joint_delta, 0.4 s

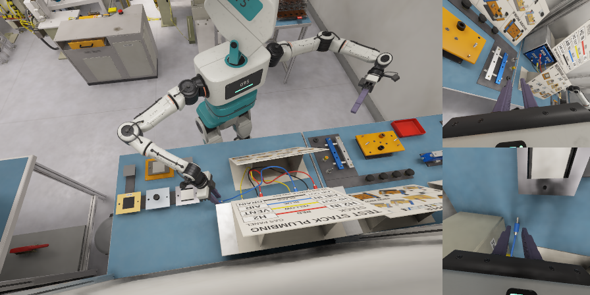R joints 75 82 -91 115 77 -49 157, 471 -345 48, 41 21 -88, -80 55 -24, 30. L joints 75 83 -70 66 138 -84 -5, 480 476 225, 38 -70 -61, 5 -64 77, 24. Torso joints 363. Base. Camera 684 -440 1060, -40 23 -89, 52 86 -1

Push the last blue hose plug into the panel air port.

R493464468471464532524500 L496500498500503503496500 T503
